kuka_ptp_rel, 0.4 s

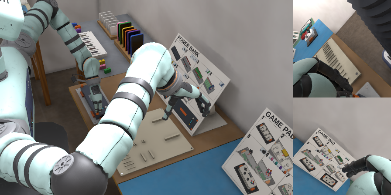R joints 112 80 -77 110 -120 95 -151, 476 -223 490, 0 0 -100, 100 0 0, 81, tips 13 -10 103, 18 89 104, 3 89 105. L joints 61 89 -109 110 -36 25 67, 298 337 55, 1 0 -100, -21 98 0, 0, tips 13 -37 104, 19 -44 105, 5 -43 105. Torso joints 315. Base. Camera 218 -818 1064, 20 75 -63, 97 -24 2

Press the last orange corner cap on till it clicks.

R: PTP_REL {A1 0.02, A2 -0.12, A3 -0.02, A4 -0.10, A5 -0.03, A6 0.03, A7 -0.01}
L: PTP_REL {A1 -2.48, A2 -1.93, A3 1.34, A4 -1.98, A5 1.52, A6 -0.57, A7 -1.84}
